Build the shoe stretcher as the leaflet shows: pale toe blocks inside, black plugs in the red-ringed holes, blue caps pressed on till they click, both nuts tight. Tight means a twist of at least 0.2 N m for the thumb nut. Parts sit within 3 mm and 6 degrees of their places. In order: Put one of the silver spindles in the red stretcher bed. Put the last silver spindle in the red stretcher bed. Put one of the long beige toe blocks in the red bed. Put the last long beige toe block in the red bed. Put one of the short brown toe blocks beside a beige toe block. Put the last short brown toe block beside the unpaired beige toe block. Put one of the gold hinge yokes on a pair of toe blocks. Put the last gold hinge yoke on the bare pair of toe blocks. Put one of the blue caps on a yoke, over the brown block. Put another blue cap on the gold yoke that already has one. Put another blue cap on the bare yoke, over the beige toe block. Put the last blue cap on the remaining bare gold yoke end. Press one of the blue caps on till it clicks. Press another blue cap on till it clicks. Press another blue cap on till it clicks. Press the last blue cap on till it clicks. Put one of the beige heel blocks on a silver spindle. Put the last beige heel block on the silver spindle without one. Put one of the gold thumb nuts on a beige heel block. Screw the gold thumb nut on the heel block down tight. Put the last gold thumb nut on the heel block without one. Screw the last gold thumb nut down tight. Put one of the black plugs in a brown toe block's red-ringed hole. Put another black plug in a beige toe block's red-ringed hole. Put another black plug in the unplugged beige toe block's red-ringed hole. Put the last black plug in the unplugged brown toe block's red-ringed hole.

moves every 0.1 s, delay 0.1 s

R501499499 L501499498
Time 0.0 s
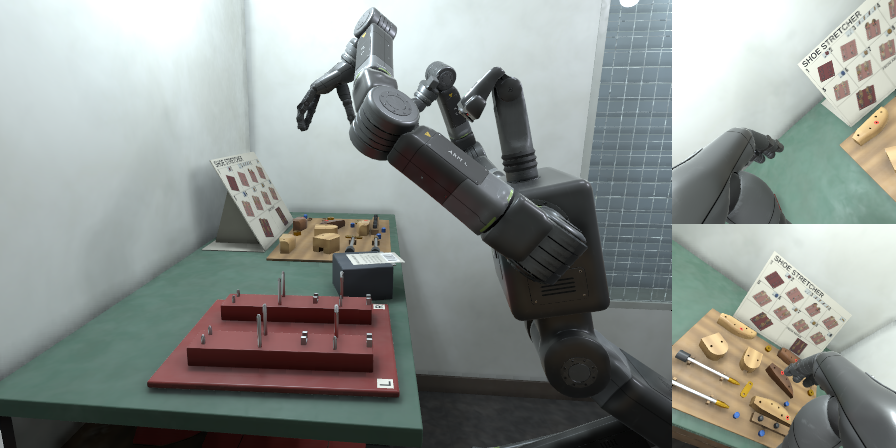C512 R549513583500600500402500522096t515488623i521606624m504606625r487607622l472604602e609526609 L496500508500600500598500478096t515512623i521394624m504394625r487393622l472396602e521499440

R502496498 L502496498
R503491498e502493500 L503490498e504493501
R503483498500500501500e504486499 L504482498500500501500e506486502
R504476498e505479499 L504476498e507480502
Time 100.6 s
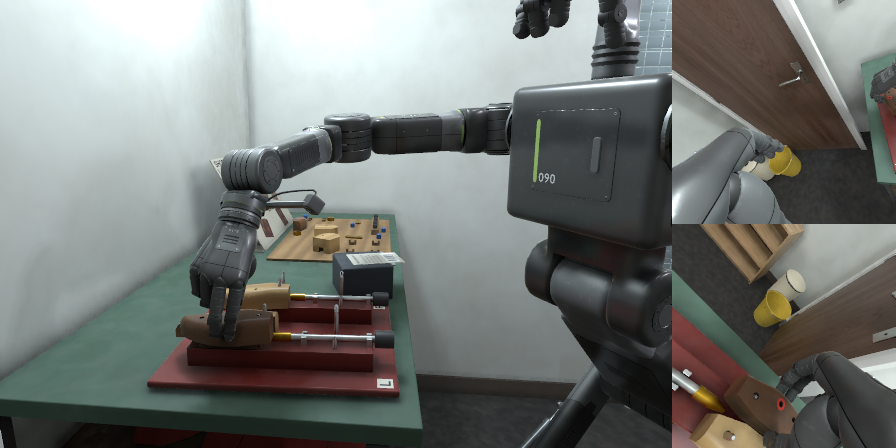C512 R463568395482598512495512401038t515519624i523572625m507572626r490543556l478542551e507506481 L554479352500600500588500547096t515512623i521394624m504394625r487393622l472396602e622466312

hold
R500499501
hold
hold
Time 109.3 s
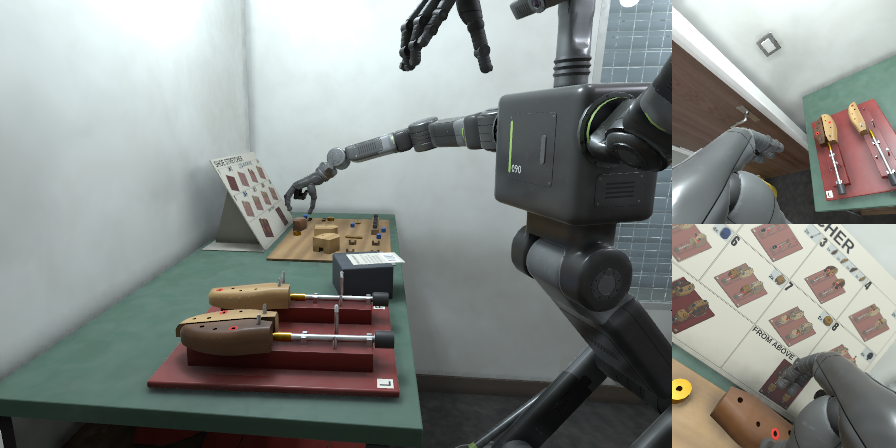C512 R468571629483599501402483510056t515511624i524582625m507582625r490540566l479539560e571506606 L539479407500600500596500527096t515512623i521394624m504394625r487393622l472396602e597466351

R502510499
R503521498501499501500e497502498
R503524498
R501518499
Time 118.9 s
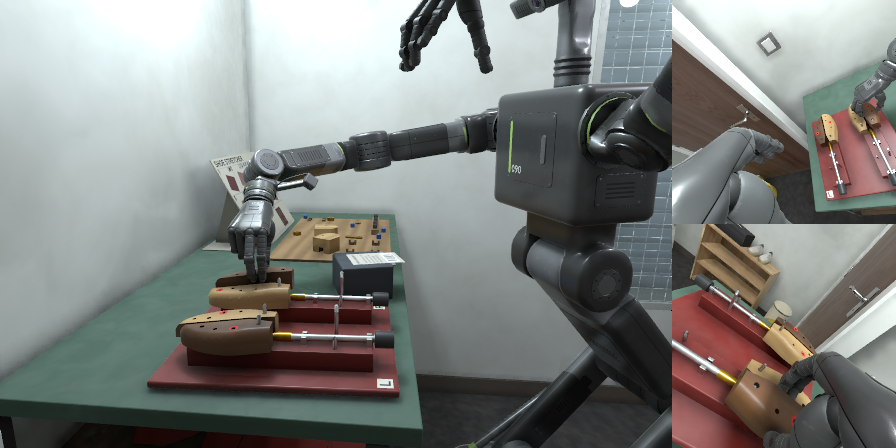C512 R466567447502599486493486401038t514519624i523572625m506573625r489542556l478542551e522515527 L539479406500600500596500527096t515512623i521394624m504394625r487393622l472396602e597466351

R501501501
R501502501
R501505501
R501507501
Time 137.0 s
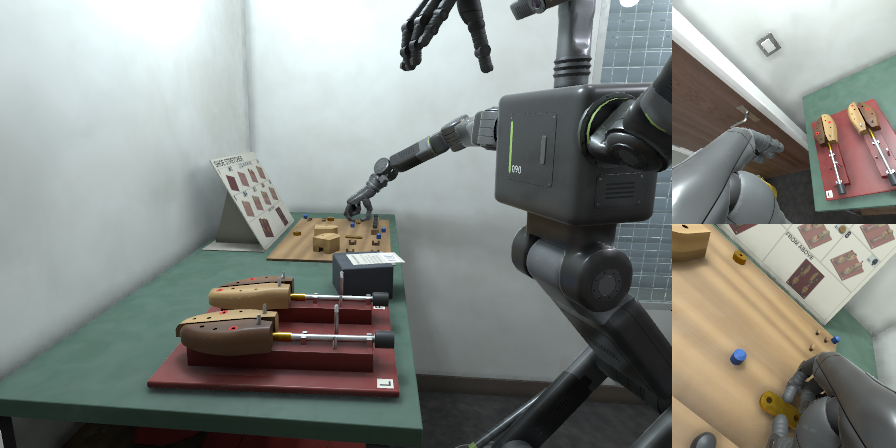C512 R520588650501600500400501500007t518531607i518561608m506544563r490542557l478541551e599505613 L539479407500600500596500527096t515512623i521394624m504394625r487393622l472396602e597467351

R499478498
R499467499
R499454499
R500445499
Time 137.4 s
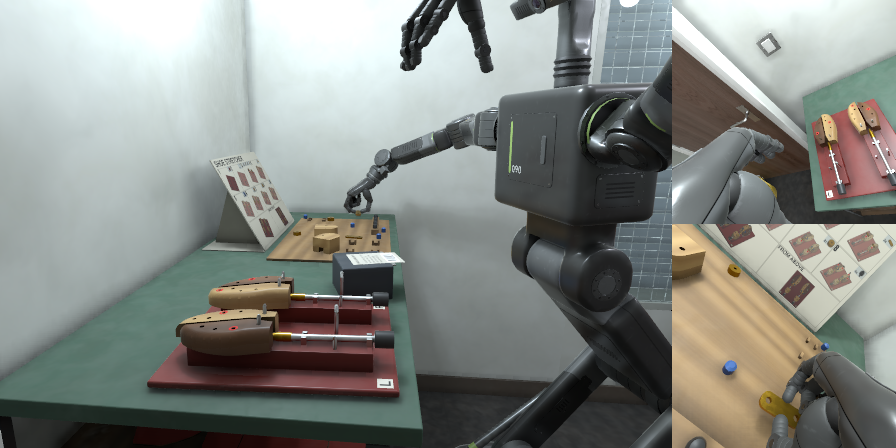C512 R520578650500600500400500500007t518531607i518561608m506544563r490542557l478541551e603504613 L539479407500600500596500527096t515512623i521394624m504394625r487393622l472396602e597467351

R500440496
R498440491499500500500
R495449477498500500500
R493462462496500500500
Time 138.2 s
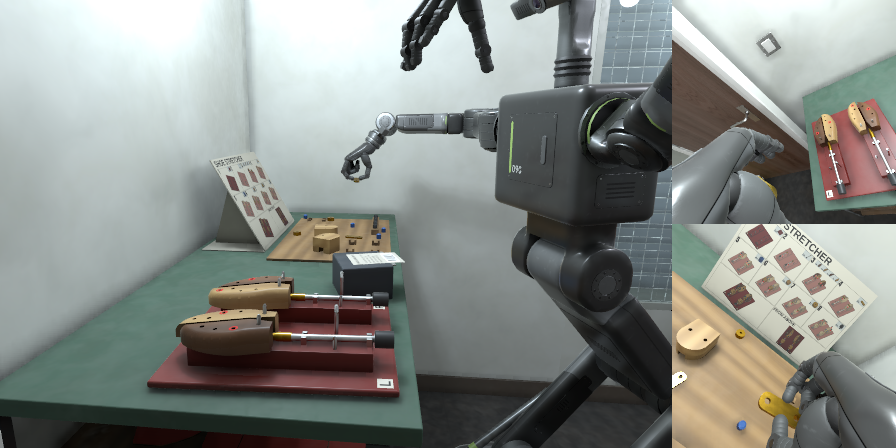C512 R517547629500600493400500500007t518531607i518561608m506544563r490542557l478541551e614498612 L539479407500600500596500527096t515512623i521394624m504394625r487393622l472396602e597467351

R491499448495499500500e500500500
R493499459496500500500
R495500475
R497499489t500510495m500501499r499501499l500501499
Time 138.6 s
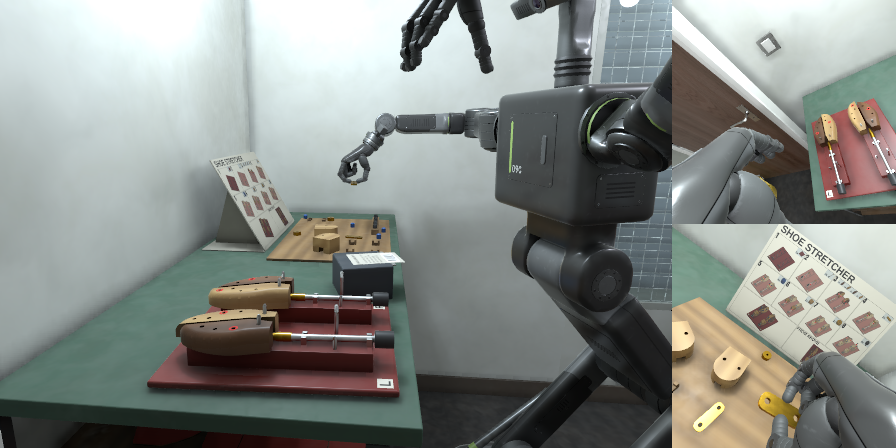C512 R514547610500599487400500500007t518531607i518561608m506544563r490542557l478541551e615497612 L539479407500600500596500527096t515512623i521394624m504394625r487393622l472396602e596467351

hold
hold
B500501500
B500508500
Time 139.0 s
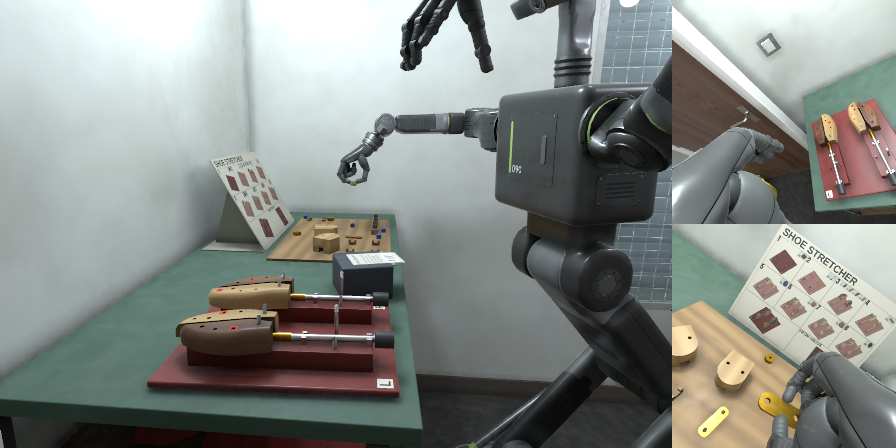C512 R513547609500599486400500500007t518531607i518561608m506545563r490543556l478542550e615497612 L539479407500600500596500527096t515512623i521394624m504394625r487393622l472396602e596466351

B500520500
B500533499
B500544499
B499553499
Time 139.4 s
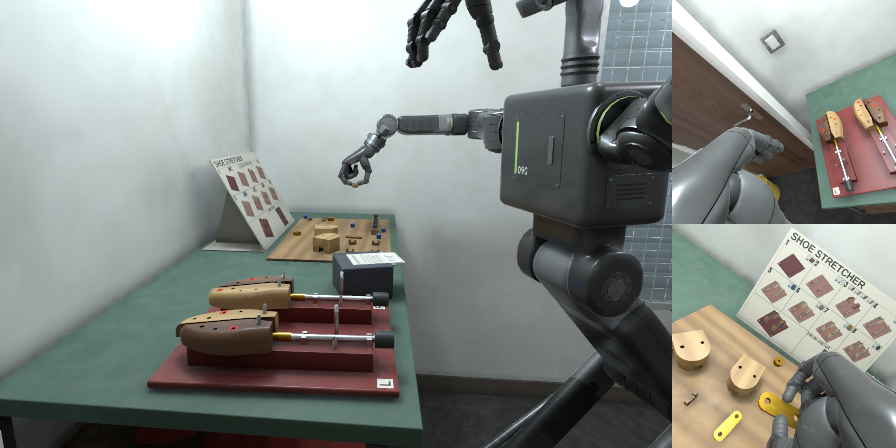C512 R515548600500599486400500500007t518531607i518561608m506545563r489543556l478542550e616497604 L540479398500600500596500526096t515512623i521394624m504394625r487393622l472396602e598467343

B499560499
B499563498
B500563498
B500563498
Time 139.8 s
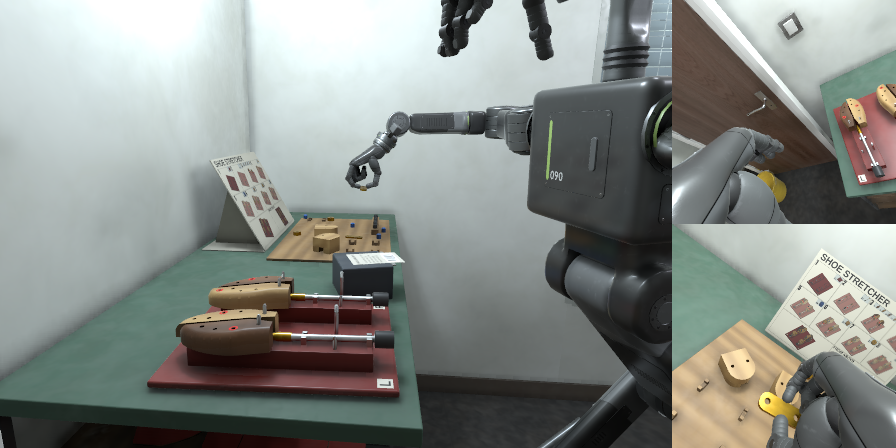C512 R521547574500599487400500500007t518531607i518561608m506545563r490543556l478542550e621497580 L545479372500600500597500526096t515512623i521394624m504394625r487393622l472396602e602467319

B500559499
B499553499
B499543499
B500532499
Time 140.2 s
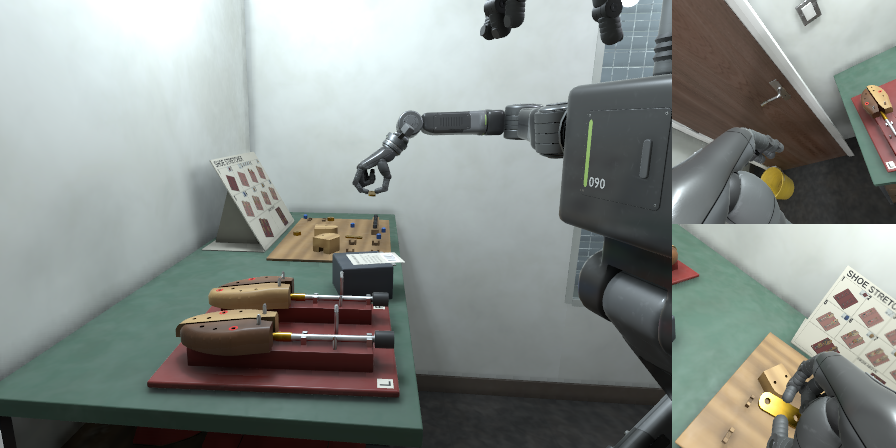C512 R525547550500599487400500500007t518531607i518561608m506545563r490543556l478542550e626497555 L549479348500600501597500526096t515512623i521394624m504394625r487393622l472396602e605466295

B500520500
hold
hold
hold
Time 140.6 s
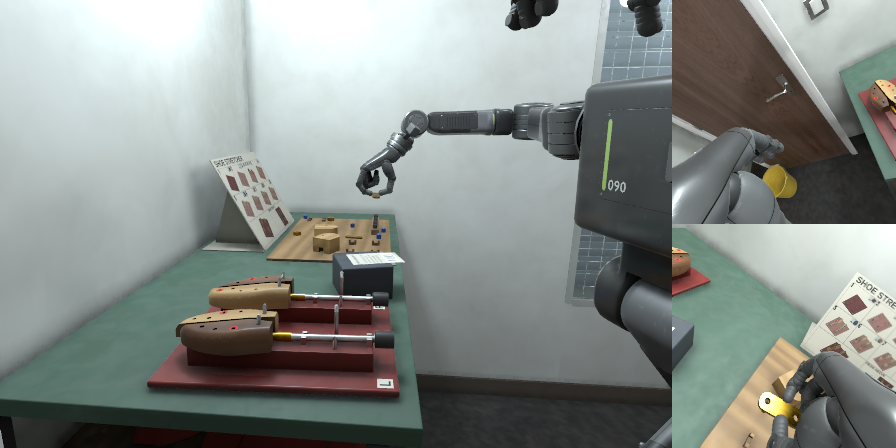C512 R526547543500599487400500501007t518531607i518561608m506545563r489543556l478542550e628497546 L550479341500600501597500526096t515512623i521394624m504394625r487393622l472396602e606466286

hold
hold
hold
hold
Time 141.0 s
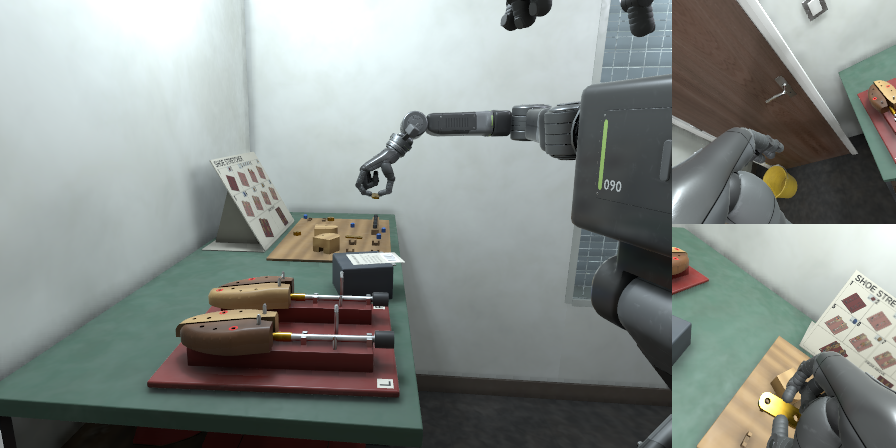C512 R526547544500599486400500501007t518531607i518561608m506545563r490543556l478542550e628497546 L550479342500600500597500526096t515512623i521394624m504394625r487393622l472396602e607466286

hold
hold
hold
hold
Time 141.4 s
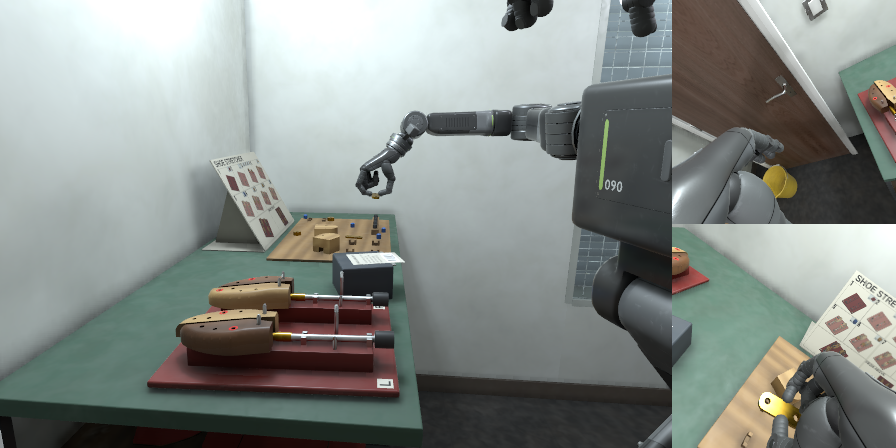C512 R526547544500599486400500501007t518531607i518561608m506545563r490543556l478542550e628497546 L550479342500600500597500526096t515512623i521394624m504394625r487393622l472396602e607466286

R493500485
R486502471
R478504457
R475505452500501500500
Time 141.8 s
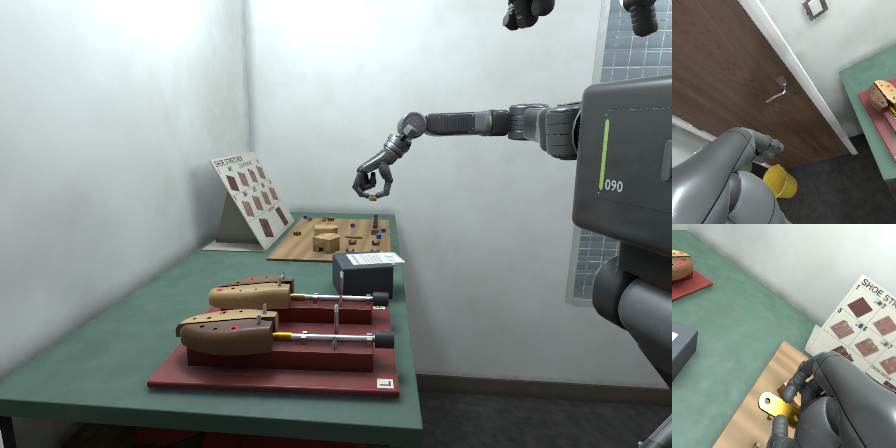C512 R523548537500599486400500501007t518531607i518561608m506545563r489543556l478542550e626497547 L550479342500600500597500526096t515512623i521394624m504394625r487393622l472396602e607466286

R473506447
R473506447500501500500
R473505446
R474506447500501500500
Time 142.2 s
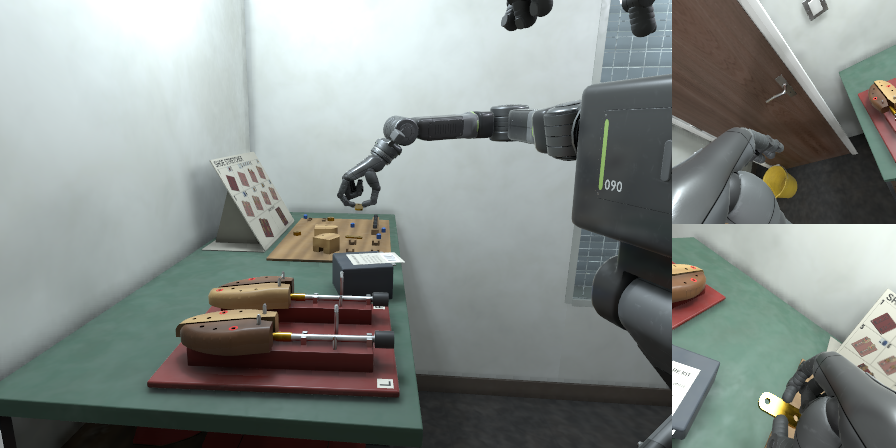C512 R513551517500599486400500502007t518531607i518561608m506545563r489543556l478542550e614498547 L550479342500600500597500526096t515512623i521394624m504394625r487393622l472396602e607466286

R474506447
R474506446500501500500
R474506447
R474506447500501501500
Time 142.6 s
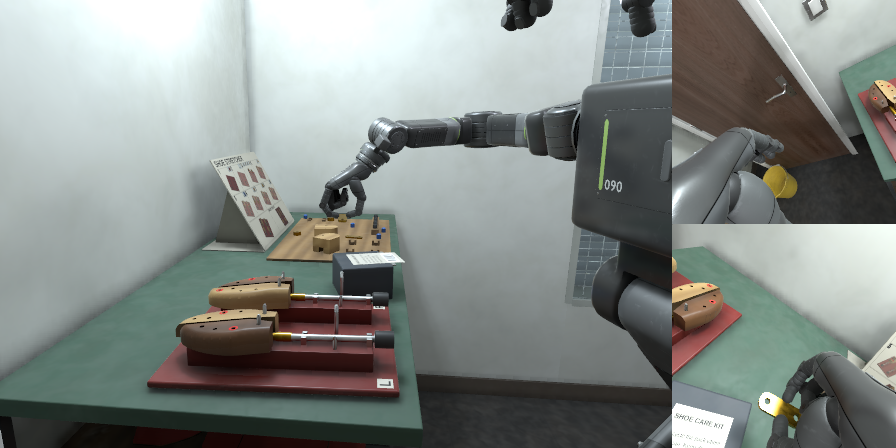C512 R503553496500599486400500503007t518531607i518561608m506545563r489543556l478542550e596502545 L550479342500600500597500526096t515512623i521394624m504394625r487393622l472396602e607466286

R474506447e449510480
R474506447500501500500
R474505448
R475506448500501500500
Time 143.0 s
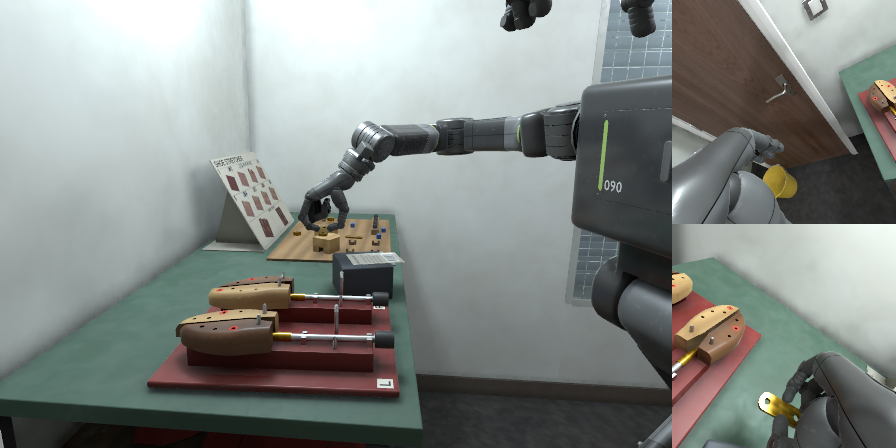C512 R492556475500599486400500504007t518531607i518561608m506545563r489543556l478542550e577506538 L549479342500600500597500526096t515512623i521394624m504394625r487393622l472396602e607467286

R475506448
R475506448500501501500
R475507448
R476509451e464507459
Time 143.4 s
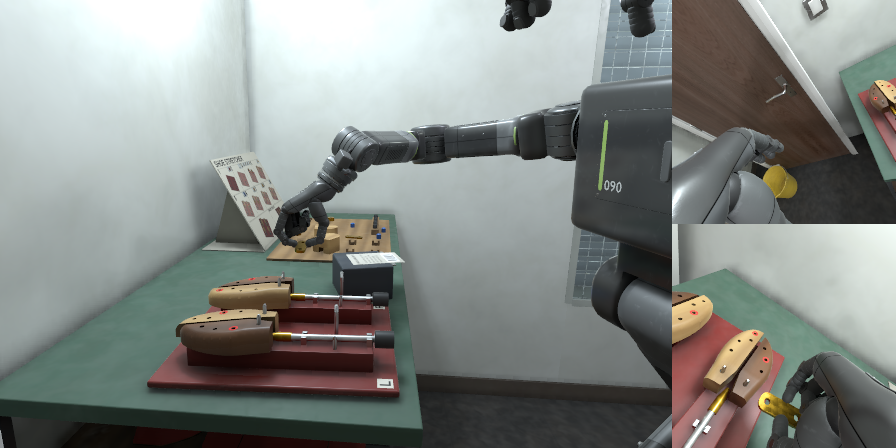C512 R482559455500599486400500505007t518531607i518561608m506545563r489543556l478542550e559511525 L549479342500600500597500526096t515512623i521394624m504394625r487393622l472396602e607466286

R482513462
R489513475500501501500
R496510488
hold
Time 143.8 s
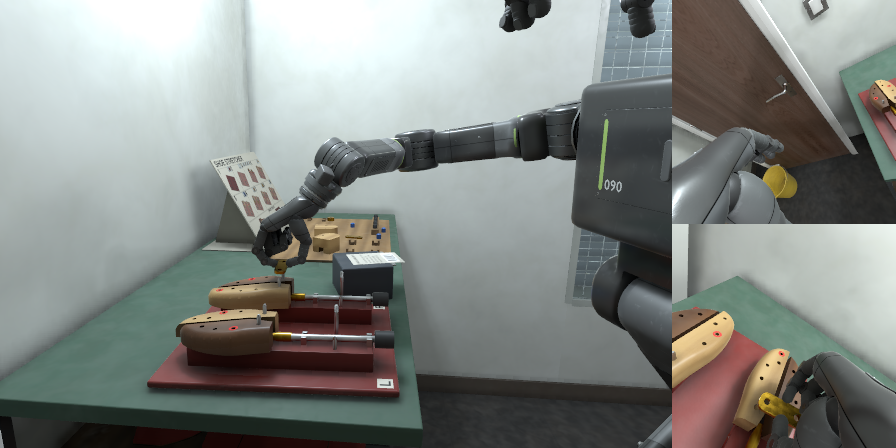C512 R476564441499599486400500506007t518531607i518561608m506545563r489543556l478542550e548514512 L549479341500600500597500526096t515512623i521394624m504394625r487393622l472396602e607466286

hold
hold
hold
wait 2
R502499502
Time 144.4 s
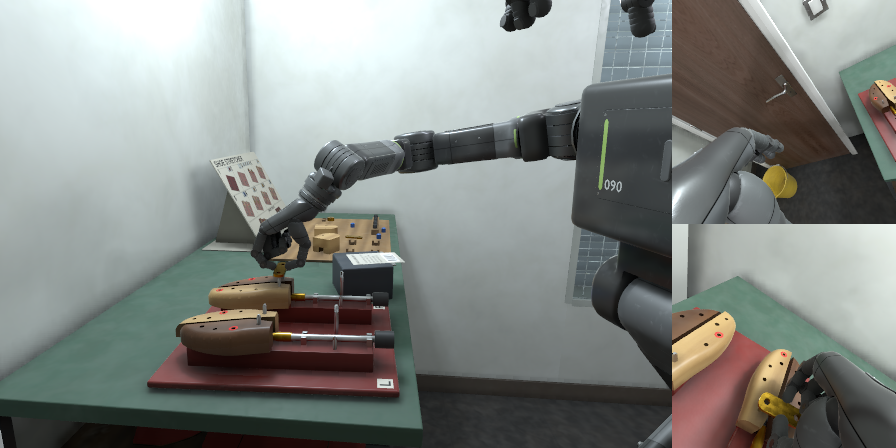C512 R476565440499599486400500506007t518531607i518561608m506545563r489543556l478542550e548515510 L549479342500600500597500526096t515512623i521394624m504394625r487393622l472396602e607466286

hold
hold
hold
hold
R500499501498499499500
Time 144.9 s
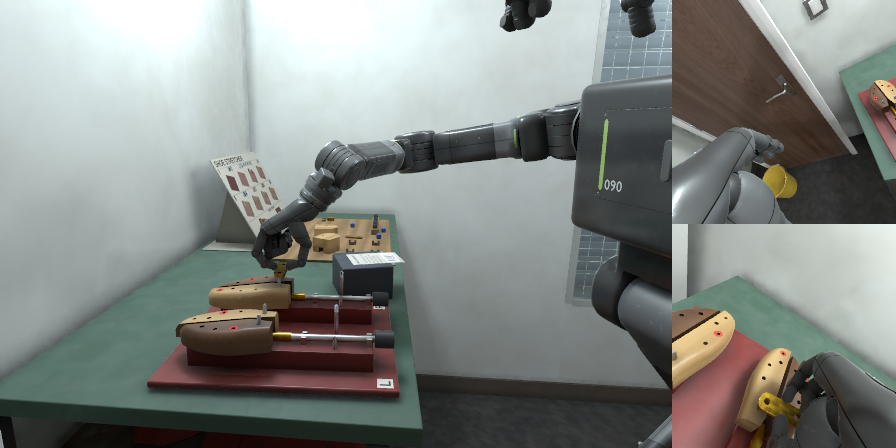C512 R476565441499599486400500506007t518531607i518561608m506545563r489543556l478542550e548515511 L549479342500600500597500526096t515512623i521394624m504394625r487393622l472396602e607466286

R500500501495499498500
R500500502493499498500
R500500501493499498500
R501501501
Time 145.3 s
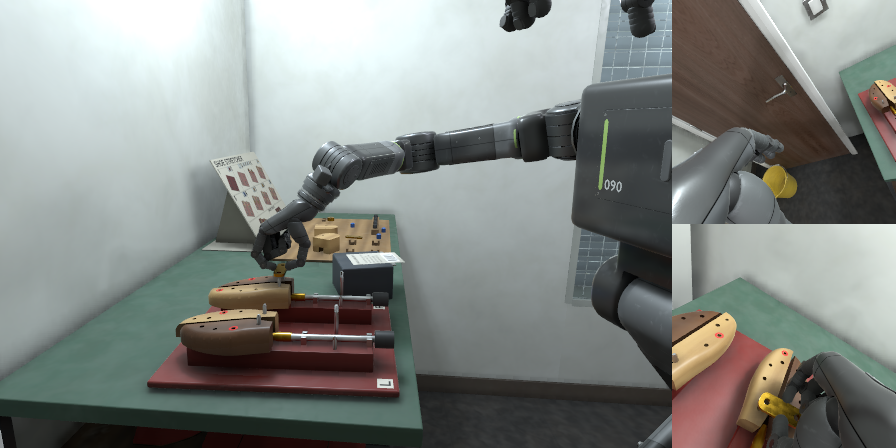C512 R476565441502598480400502504007t518531607i518561608m506545563r489543556l478542550e549515512 L549479342500600500597500526096t515512623i521394624m504394625r487393622l472396602e607466286

R501502500498500500500
R501502500
R501502500
R501502500
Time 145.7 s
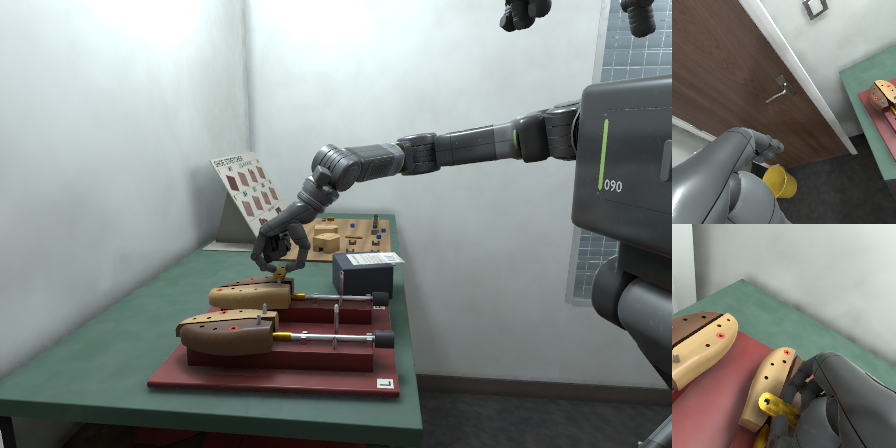C512 R476566441502597477400503504007t518531607i518561608m506545563r489543556l478542550e550516513 L549479342500600500597500526096t515512623i521394624m504394625r487393622l472396602e607466286

R501502500
R501502500
R501502501
R501503501
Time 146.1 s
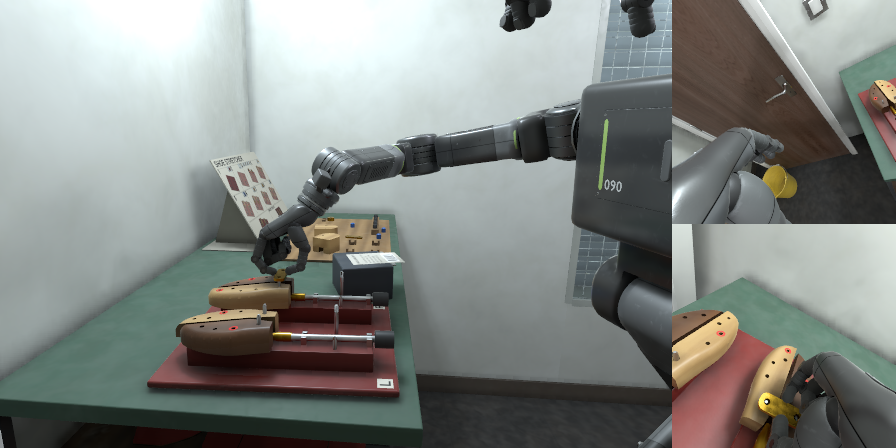C512 R476568441502597477400503504007t518531607i518561608m506545563r489543556l478542550e550517513 L549479342500600500597500526096t515512623i521394624m504394625r487393622l472396602e607466286

R501504500
R501504500
R501503500
R501502501
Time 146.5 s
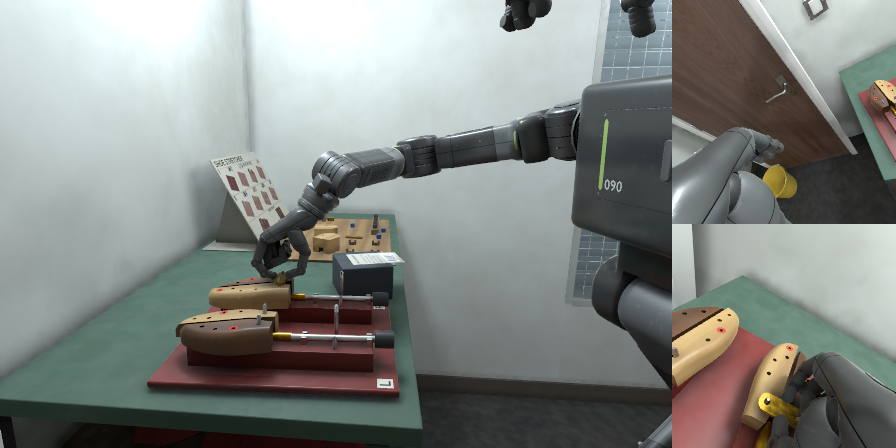C512 R476569441502597477400503504007t518531607i518561608m506545563r490543556l478542550e550518513 L549479342500600500597500526096t515512623i521394624m504394625r487393622l472396602e607466286

R501502500t500510494i501490496
hold
hold
R501500501
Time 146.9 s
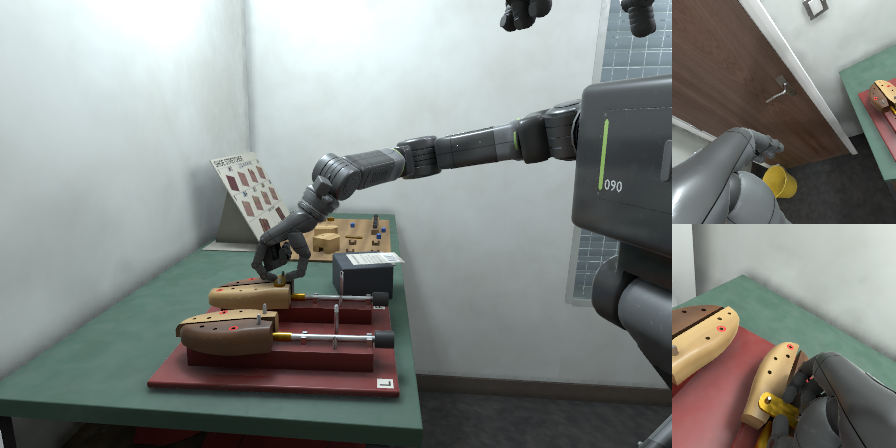C512 R476570441502597477400503504007t518531607i518561609m506545563r489543556l478542550e550518513 L549479342500600500597500526096t515512623i521394624m504394625r487393622l472396602e607466286

hold
hold
Rt500506497i501494497
Rt500501500i500499500
Rt500499500i500501500
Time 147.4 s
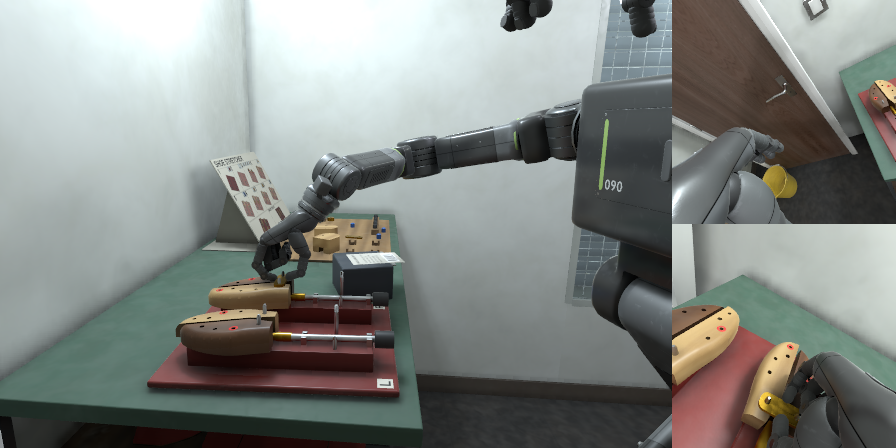C512 R476570441502597477400503504007t518531607i518561609m506545563r489543556l478542550e550518513 L549479342500600500597500526096t515512623i521394624m504394625r487393622l472396602e607466286

Rt500498500i500502500
Rt500497501i500503500
Rt500496501i500503500
Rt499493500i499509500m500499504r500499502l500499501
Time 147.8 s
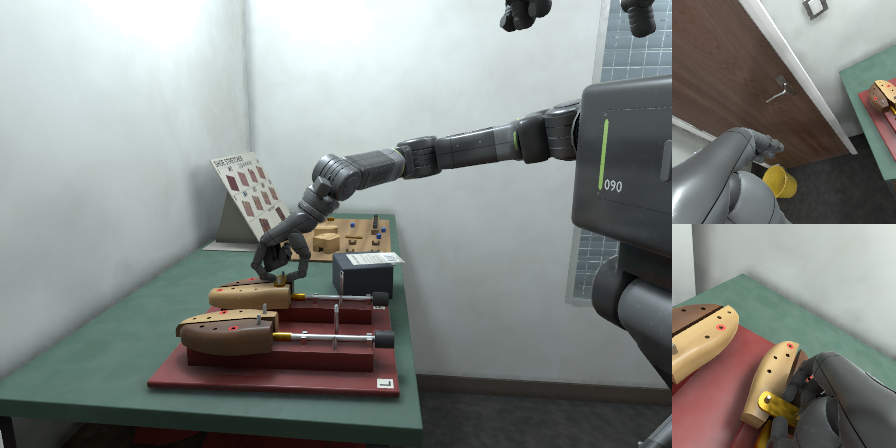C512 R476571441502597477400503504010t518529608i518563608m506545563r489543556l478542550e550518513 L549479342500600500597500526096t515512623i521394624m504394625r487393622l472396602e607466286

Rt499496499i498509499m500499506r500500504l501498505
Ri498508499r500499504l501498504
Ri499504499m500500506r501497504l501498506
R500492500i500499500m500500505r501497504l500500503
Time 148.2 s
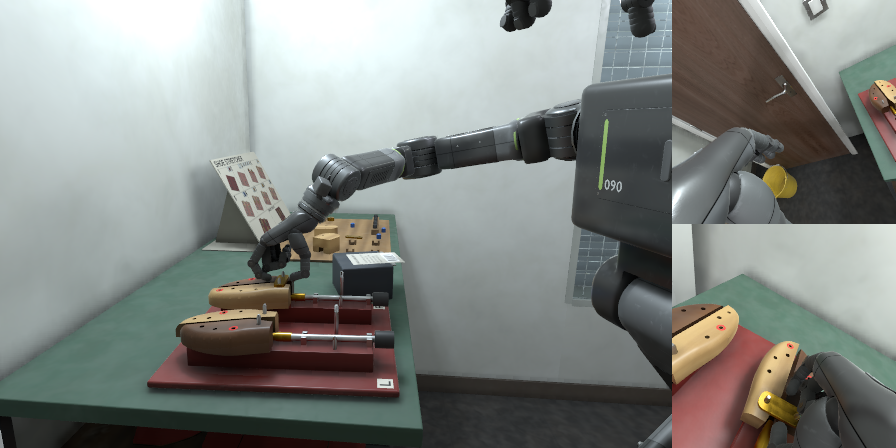C512 R476571441502597477400503504019t517524607i517572608m506544568r490542560l478540555e550518513 L549479342500600500597500526096t515512623i521394624m504394625r487393622l472396602e607466286

R500476500i500497500m500499505r500499504l500500503
R502463506500502500500r500501504e500483505
R506459518501506500500r500500502l501500502e506479513
R511467533502511500500i500499500r500500502
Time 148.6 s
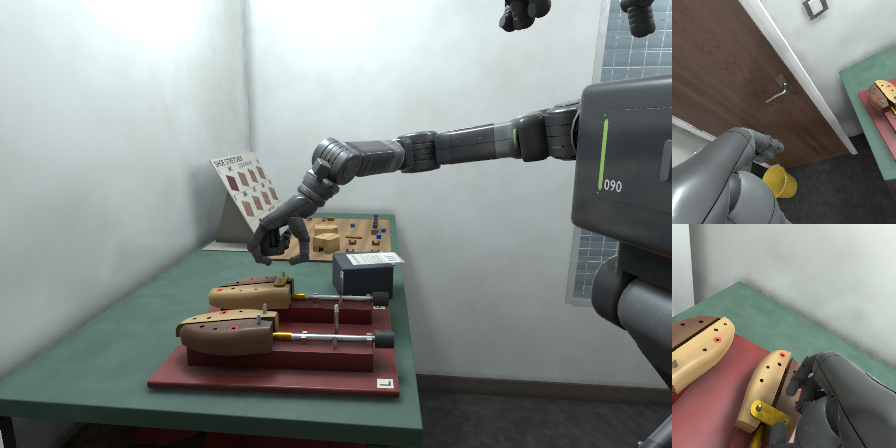C512 R476561443502597477400503506018t517524607i517570608m506543574r490540565l478540558e550515514 L549479342500600500597500526096t515512623i521394624m504394625r487393622l472396602e607466286

R514480546502516500500
R516492555502518500500l500499501
R516500557503519499500
R516501557503519499500
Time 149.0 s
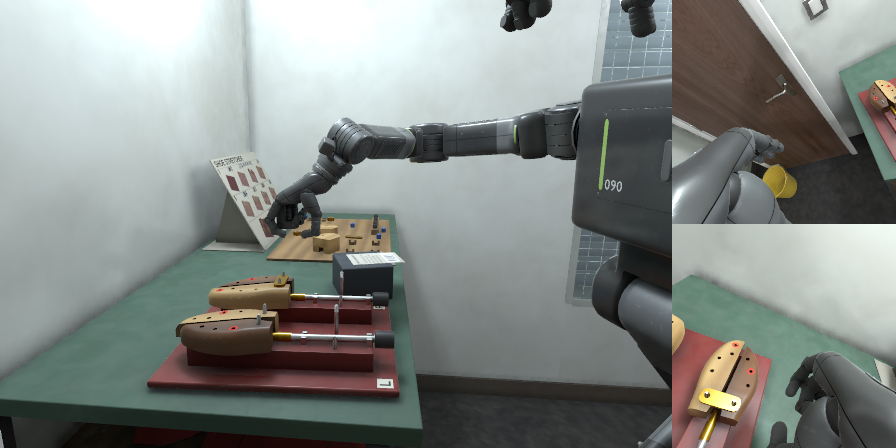C512 R481555461497598480404502527017t517524607i517569608m506543574r490540566l479539560e557510523 L549479342500600500597500526096t515512623i521394624m504394625r487393622l472396602e607466286

R516502556503520499500
R516502557503520499500
R516502556503519498500e525493518
R515501556502519498500e524492516
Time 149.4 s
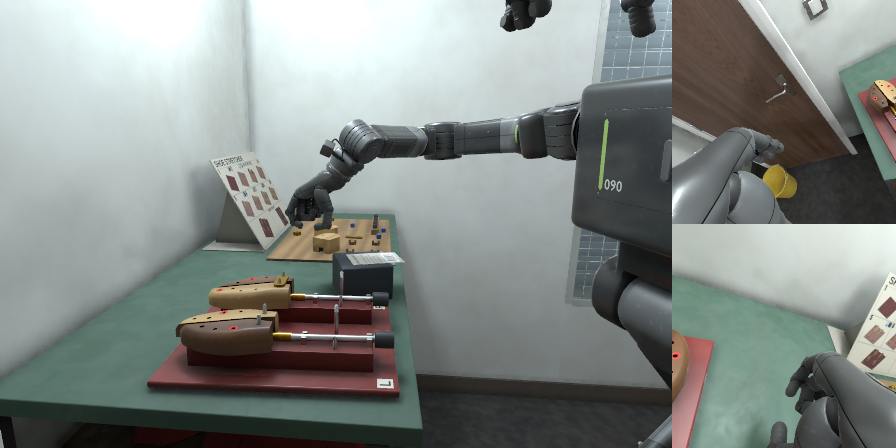C512 R486556484493599485415502552017t517524607i517569608m506543574r490540566l479539560e568509532 L549479342500600500597500526096t515512623i521394624m504394625r487393622l472396602e607466286

R515501556502519499500e525493515
R515501556503519499500
R516501556503519498500
R516502555502520498500
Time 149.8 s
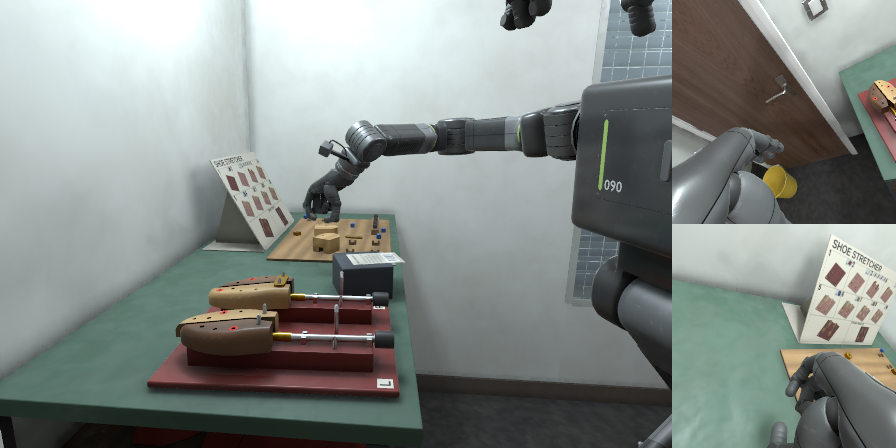C512 R492556507491599490431502572017t517524607i517569608m506543574r490540566l479539560e578506538 L550479342500600500597500526096t515512623i521394624m504394625r487393622l472396602e607466286

R515502555502520498500
R514501556502520498500
R515501556502519498500
R515501555502519498500
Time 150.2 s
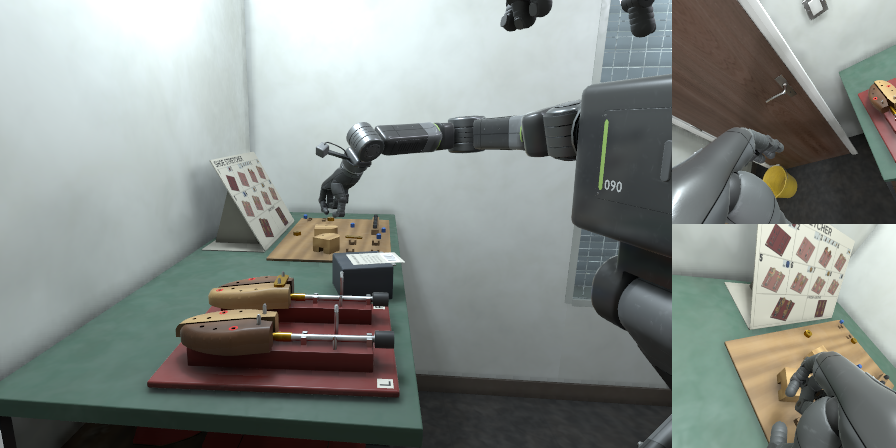C512 R498558529492599494453502588017t517524607i517569608m506543574r490540566l479539560e585505542 L550479342500600500597500526096t515512623i521394624m504394625r487393622l472396602e607466286

R515501555502519497500
R515501556501519497500
R515501556501519498500
R514501555502519498500
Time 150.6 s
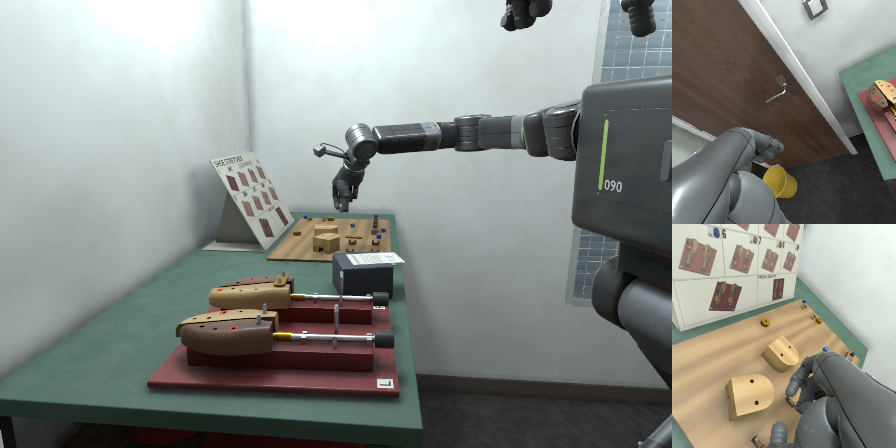C512 R504558552494600497478502597017t517524607i517569608m506543574r490540566l479539560e590504543 L550479342500600500597500526096t515512623i521394624m504394625r487393622l472396602e607466286

R514501555502520497500
R514502555501520497500
R514504556501519498500
R514509553501518498500e486503495
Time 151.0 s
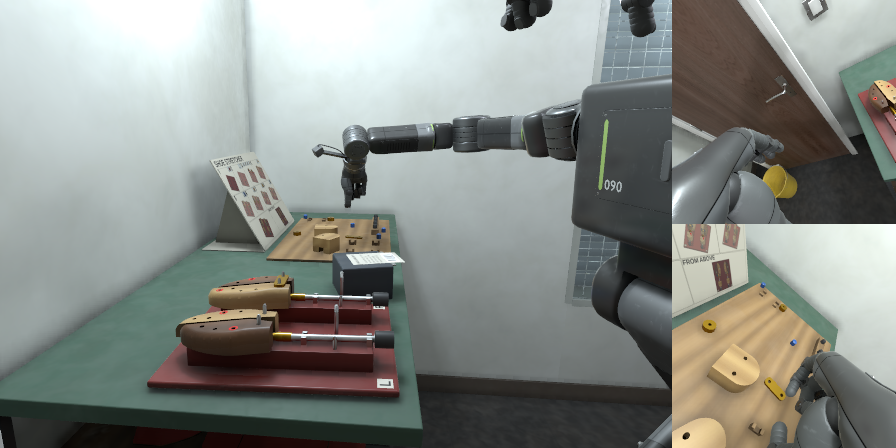C512 R509560574498600499504501600017t517524607i517569608m506543574r490540566l479539560e589505543 L550479342500600500597500526096t515512623i521394624m504394625r487393622l472396602e607466286

R513517550501517498500e480506492
R510524539501514498500e478508490
R506528524501509499500
R502522509
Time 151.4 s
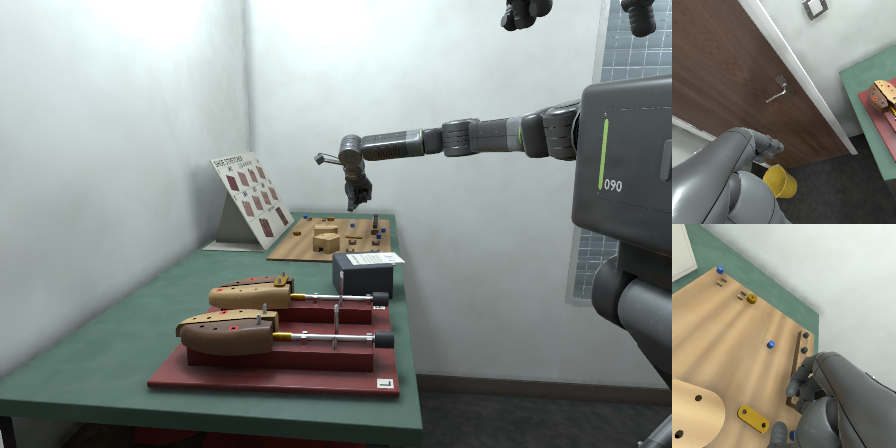C512 R514568593500600499526501597017t517524607i517569608m506543574r490540566l479539560e582507540 L550479342500600500597500526096t515512623i521394624m504394625r487393622l472396602e607466286

hold
R501502499
hold
hold
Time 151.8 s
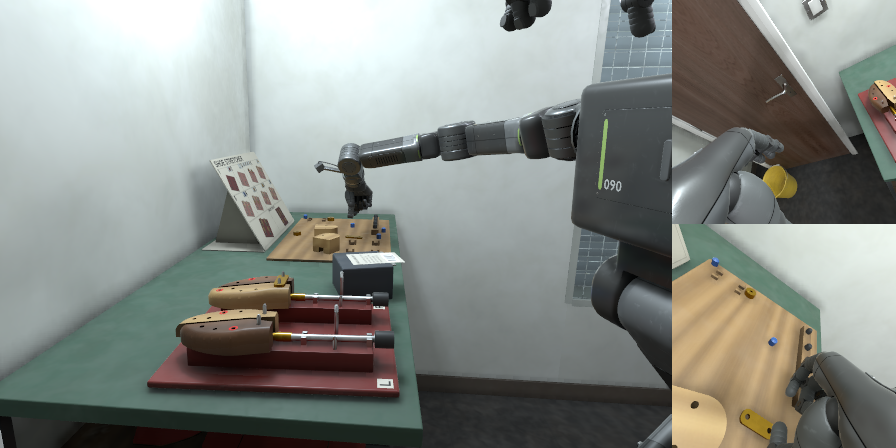C512 R514572594500600500527500596017t517524607i517569608m506543574r490540566l479539560e579509539 L550479342500600500597500526096t515512623i521394624m504394625r487393622l472396602e607466286

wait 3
R499499498
hold
hold
R500498499
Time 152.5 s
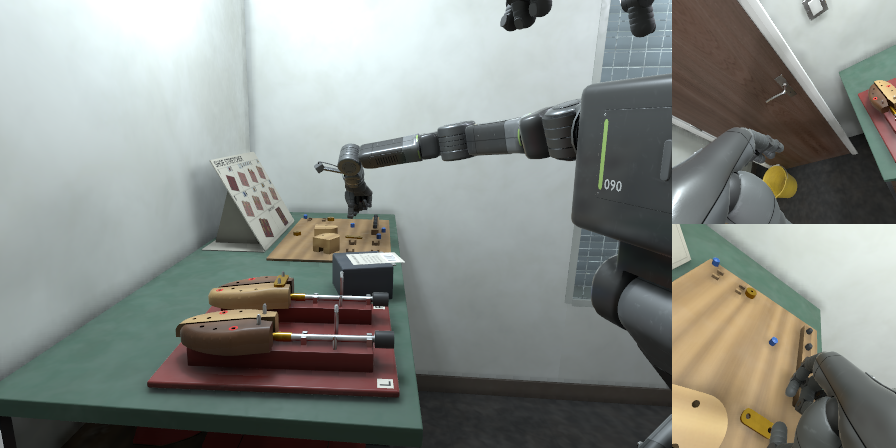C512 R514572594500600500527500596017t517524607i517569608m506543574r490540566l479539560e579509539 L550479342500600500597500526096t515512623i521394624m504394625r487393622l472396602e607466286

hold
R500499498
R501508497
R501519497
R501528497
R501531498
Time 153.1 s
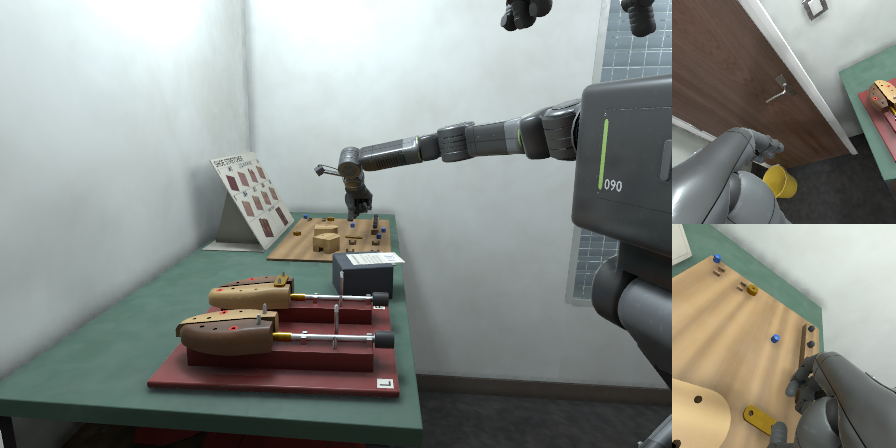C512 R514576594500600500527500596017t517524607i517569608m506543574r490540566l479539560e579510539 L550479342500600500597500526096t515512623i521394624m504394625r487393622l472396602e607466286

R501526499
R500519499
R500510499500500500500
hold
